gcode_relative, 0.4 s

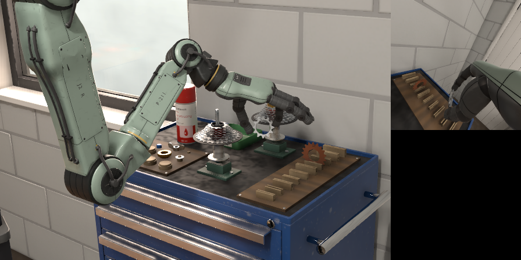R 586 81 172, 37 5 -93, 70 -67 24, 89, tips 18 10 149, 26 76 149, 5 161 140, -20 161 128. Base. Camera -190 -1109 656, 42 85 -33, 89 -46 -5

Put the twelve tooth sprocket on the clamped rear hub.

G91 G1 X-1.6 Y20.3 Z17.1 A-7.8 B2.2 C9.8 S73.7
